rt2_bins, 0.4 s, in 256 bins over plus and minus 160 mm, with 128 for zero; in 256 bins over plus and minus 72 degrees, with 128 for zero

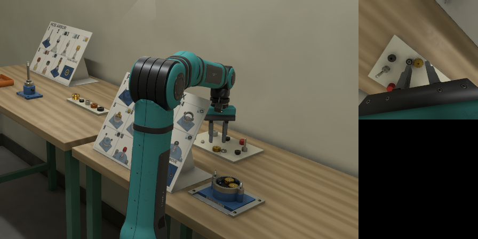R 533 -331 55, -11 2 -99, 11 99 0, 36. Base. Camera -1027 165 696, 92 -21 -33, -20 -98 5

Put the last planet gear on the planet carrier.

0 128 128 117 128 128 128 159 128 128 128
